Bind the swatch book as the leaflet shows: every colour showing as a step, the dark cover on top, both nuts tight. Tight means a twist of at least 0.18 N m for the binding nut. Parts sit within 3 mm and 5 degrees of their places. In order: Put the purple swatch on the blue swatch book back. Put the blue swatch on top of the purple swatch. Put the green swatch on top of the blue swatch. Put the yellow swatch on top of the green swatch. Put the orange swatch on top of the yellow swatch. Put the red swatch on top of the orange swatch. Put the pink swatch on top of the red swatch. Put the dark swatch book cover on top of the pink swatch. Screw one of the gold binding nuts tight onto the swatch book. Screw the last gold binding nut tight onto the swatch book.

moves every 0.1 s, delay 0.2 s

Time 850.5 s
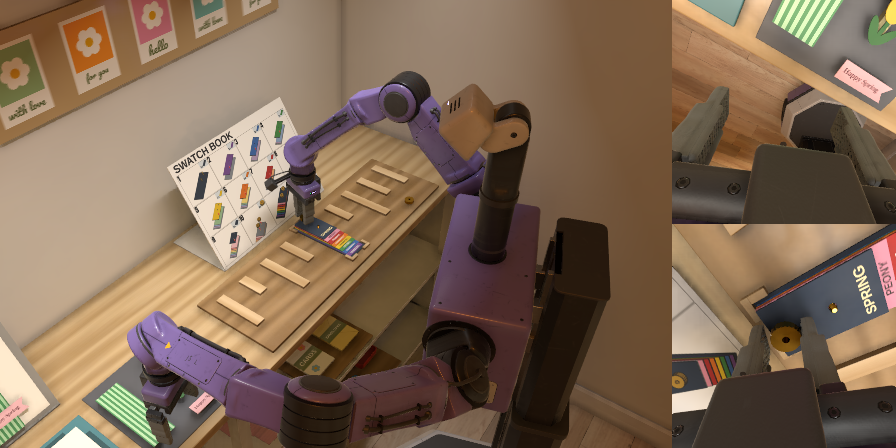C540 R478775584500600500557500418031e537667555 L426757419500600500529500596094e492683371

R501499500500428500500
R501499500500424500500e519509531
R501498500500424500500
R501499500500424500500
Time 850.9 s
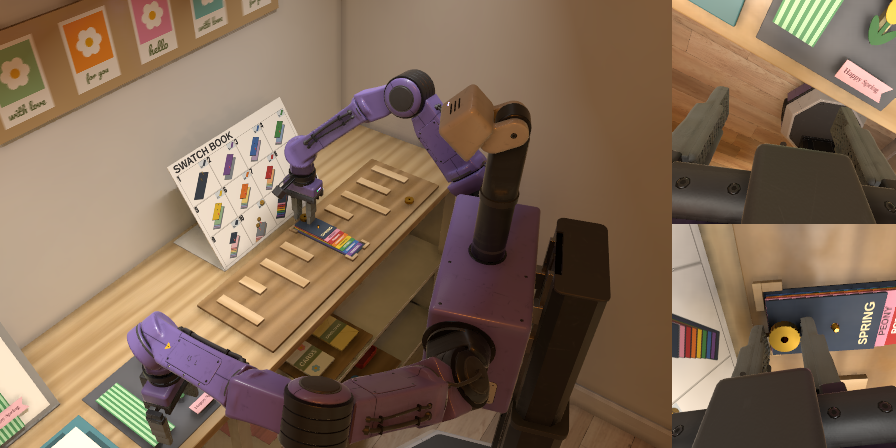C540 R478775583500600500587500450031e541668562 L426757419500600500529500596094e492683371

R500499500500424500500e517516530
R500500500500423500500
R500500500500423500500
R500500500500424500500e514522525
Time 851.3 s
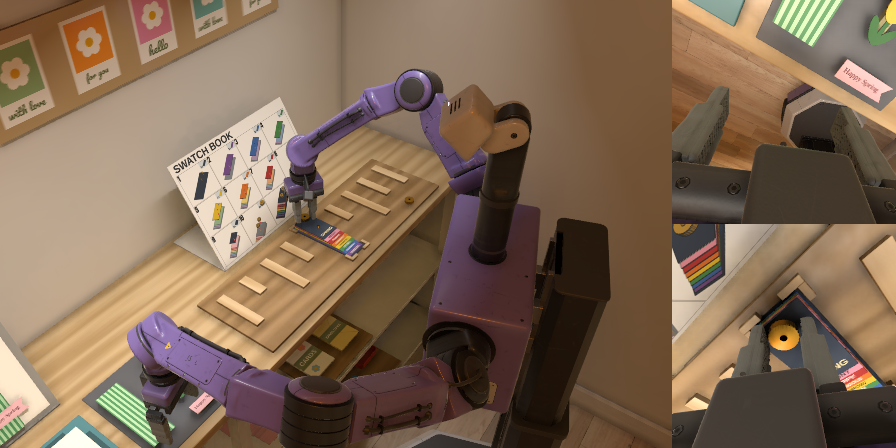C540 R479775583500600500593500536031e547672572 L426757419500600500529500596094e492683371

R500500500500424500500
R499499500500424500500
R500500500500423500500e511523519
R500500500500423500500
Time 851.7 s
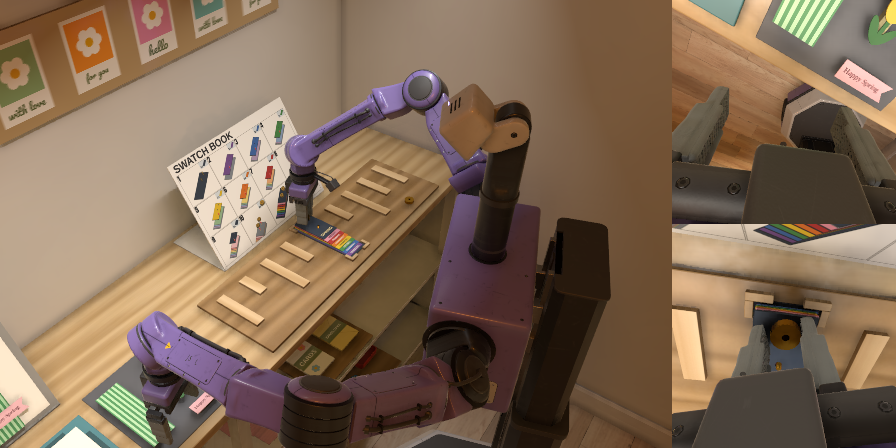C540 R478775583500600500519500598031e552679580 L426757419500600500529500596094e492683371

R501500500500424500500
R501500500500424500500e508521513
R500500499500424500500
R500500499500423500500
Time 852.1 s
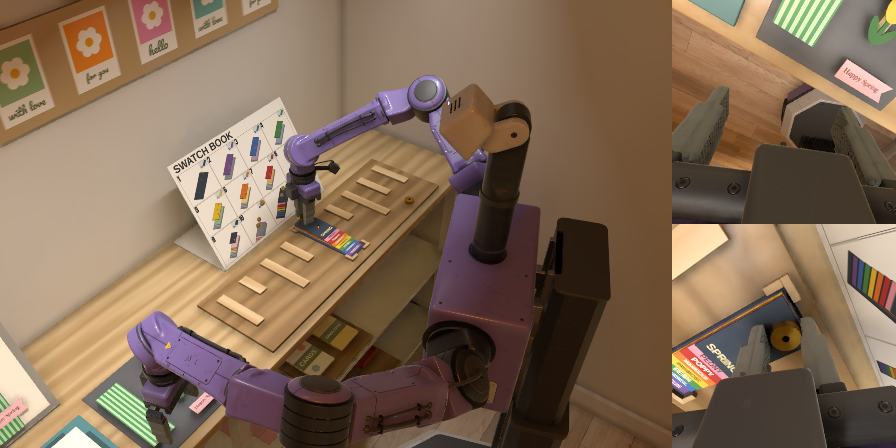C540 R478775583500600499443500582031e556686586 L426757419500600500529500596094e492683371

R500500500500423500500
R500500500500423500500e506518508
R500500500500424500500
R500500501500424501500
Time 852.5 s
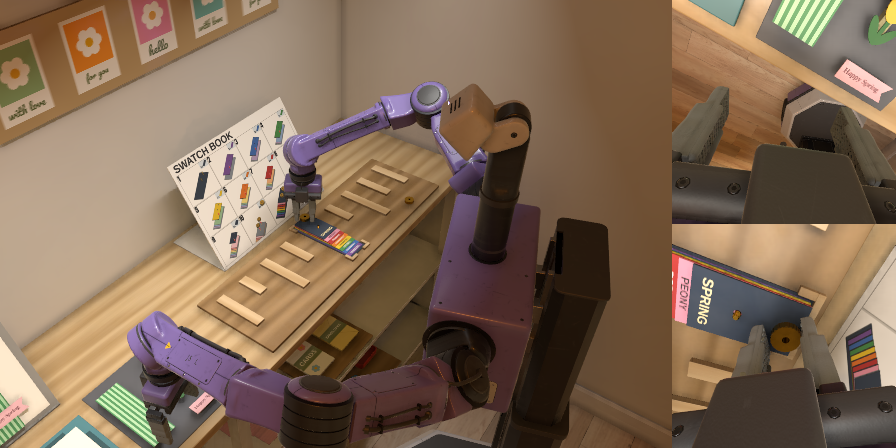C540 R478774583501600500400501496031e558692589 L426757419500600500529500596094e492683371

R501500501500424500500
R501500500500437500500
R501500500500460500500
R500500500499483500469
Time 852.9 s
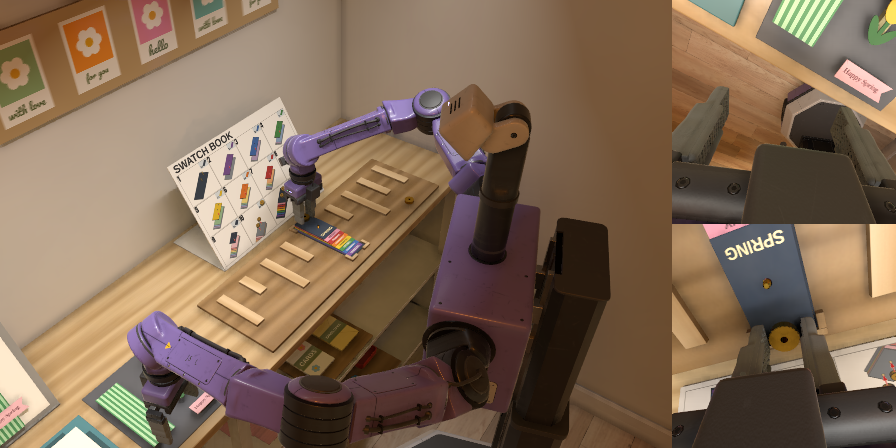C540 R478775583500600500432500427031e559698592 L426757419500600500529500596094e492683371

hold
hold
R500500500500500500500
R500500500500513500500e500500500
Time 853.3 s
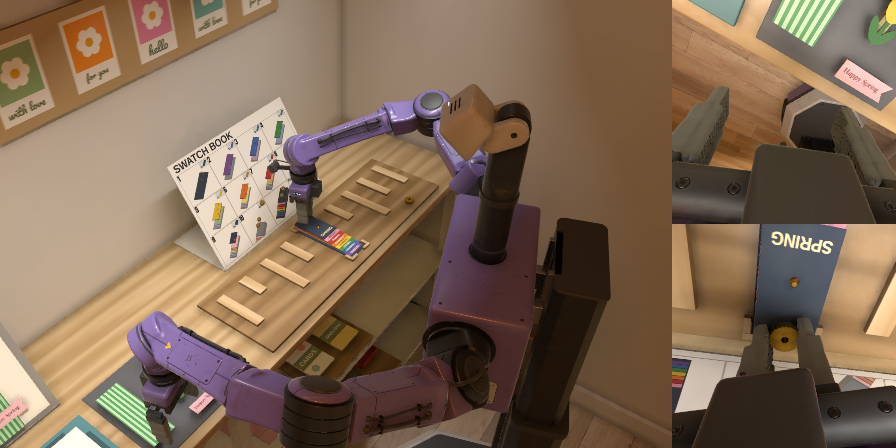C540 R479774583501600500472500404025e560699592 L426757419500600500529500596094e492683371

R500500500500537500500
R500500500500560500500
R500500500500572500500e497489496
R500501500500576500500
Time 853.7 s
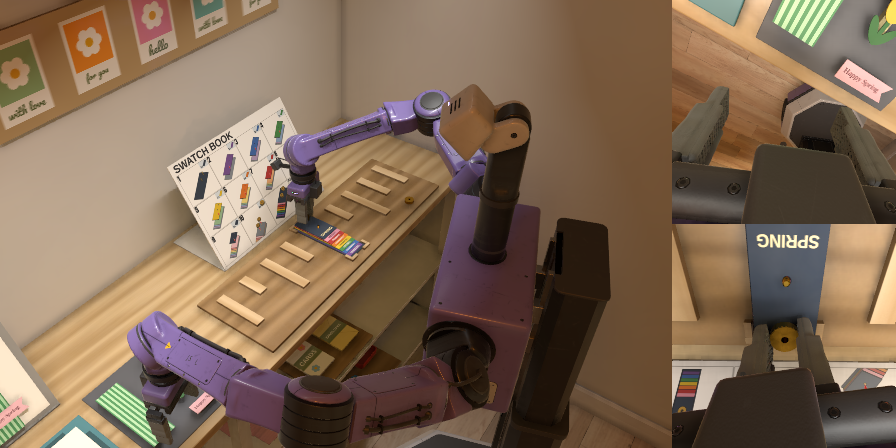C540 R479774583500600500451500413025e560699592 L426757419500600500529500596094e492683371

R500501500500577500500
R500501501500577500500e496486494
R500501501500577500500
R500501501500577500500
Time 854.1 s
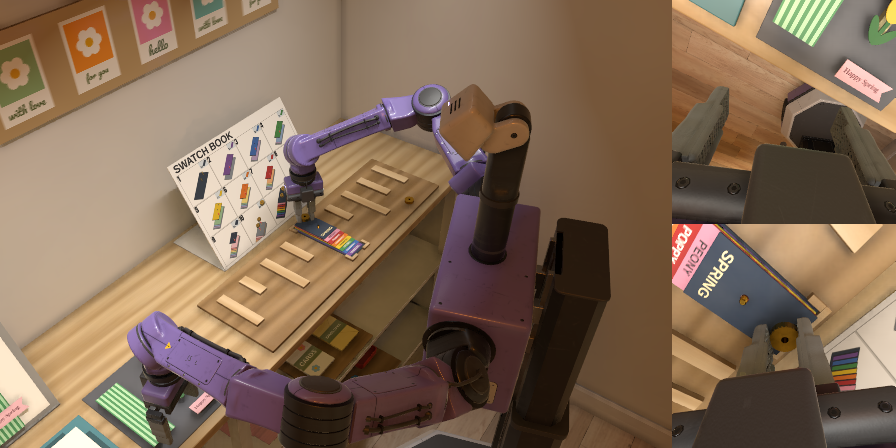C540 R478775583500600499401500483025e558694590 L426757419500600500529500596094e492683371

R501501500500577500500e494482490
R501500500500577500500
R501500500500577499500
R501501500500577499500e490479485
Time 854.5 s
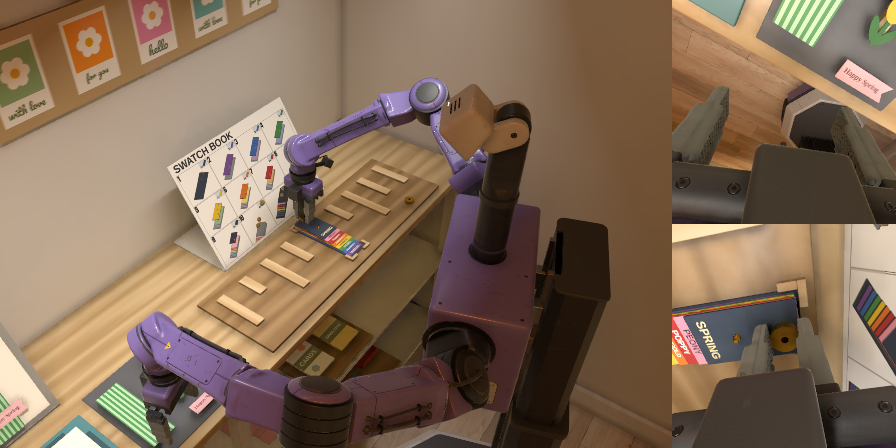C540 R478775583500600499418500558025e557688588 L426757419500600500529500596094e492683371

R501501500500576499500
R502501500500576499500
R502501500500576499500e487480479
R501501499500577499500
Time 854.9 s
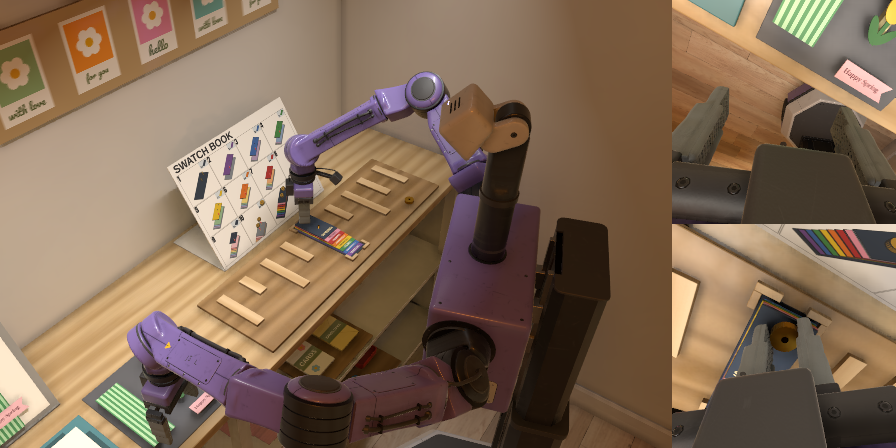C540 R478775584499600500495500600025e554681583 L426757419500600500529500596094e492683371

R501501499500577499500
R501501498500577500500e483482473
R501501499500577500500
R501502498500577500500
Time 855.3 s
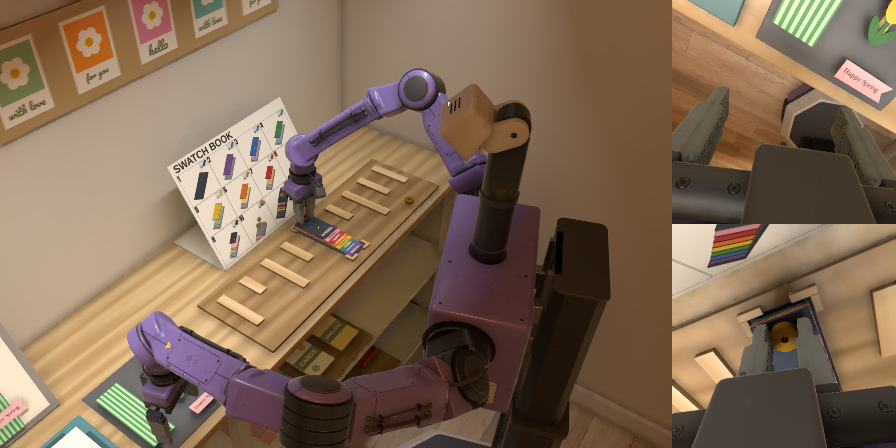C540 R478775584500600500582500558025e549674575 L426757419500600500529500596094e492683371

R501501498500577500500
R501501498500576500500e482490470
R500502498500576500500
R500501498500563500500
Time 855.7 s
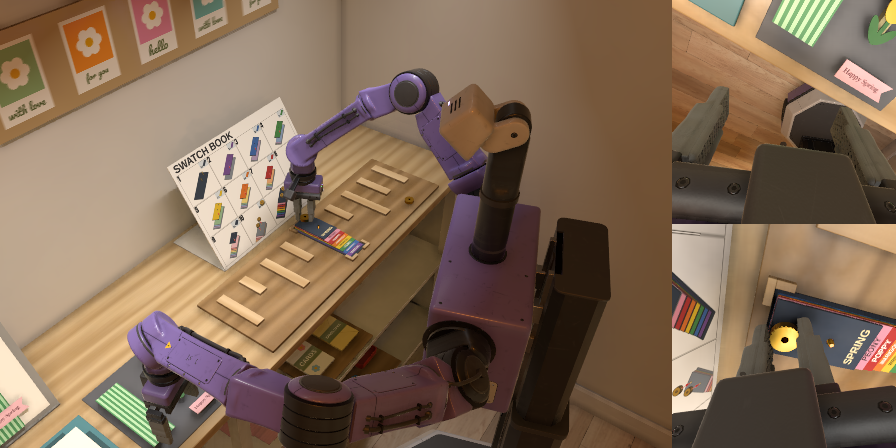C540 R479775584500600500596500472025e543669565 L426757419500600500529500596094e492683371

R499501498500539500500
R499501499500517500500
hold
hold
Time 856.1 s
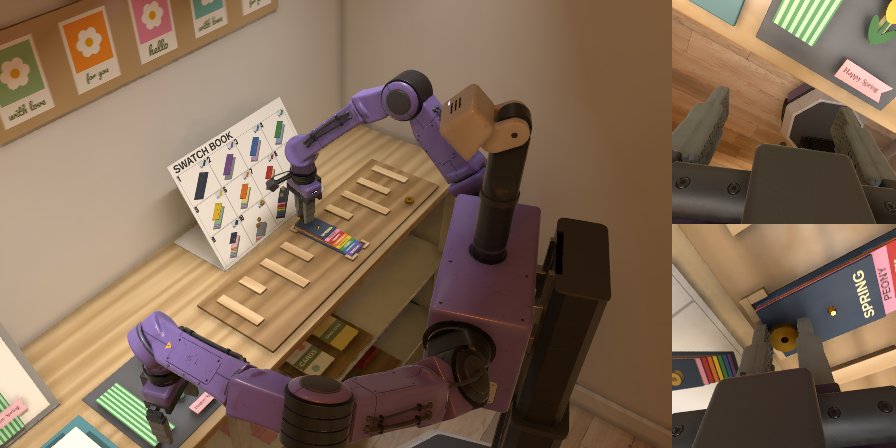C540 R479775584500600501558500419025e538667556 L426757419500600500529500596094e492683371

hold
R499501499500499500514
R499501499500499500506
hold
hold
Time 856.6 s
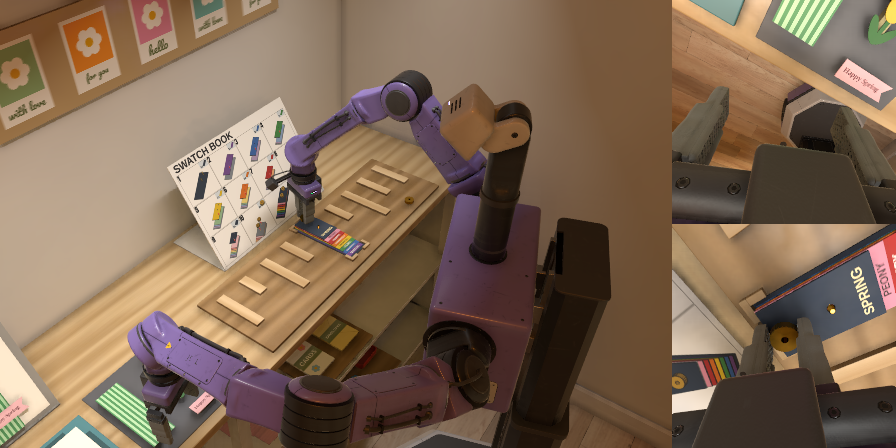C540 R479775584500600500556500417025e538667556 L426757419500600500529500596094e492683371

R500500500500486500500
R500500500500463500500e509503517
R500500500500441500500
R500500500500428500500
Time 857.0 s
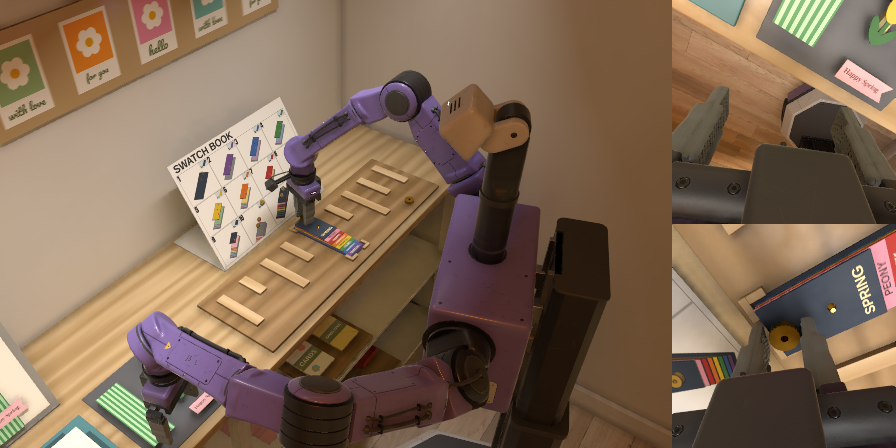C540 R479775583500600500557500418031e537667556 L426757419500600500529500596094e492683371

R500500500500424500500e518511531
R500499500500423500500
R500499500500424500500
R500499501500424500500e517517530
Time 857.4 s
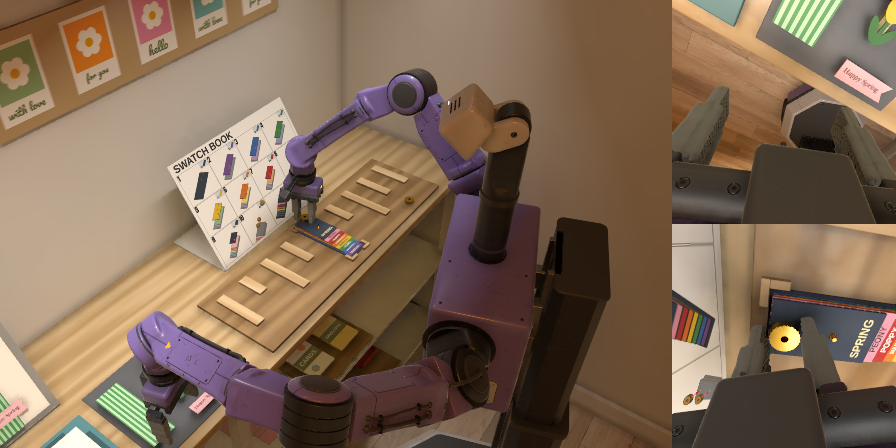C540 R479775583500600501598500481031e543669565 L426757419500600500529500596094e492683371

R500500500500424500500
R500500500500423500500
R500501500500423500500e514523525
R500500500500423500500
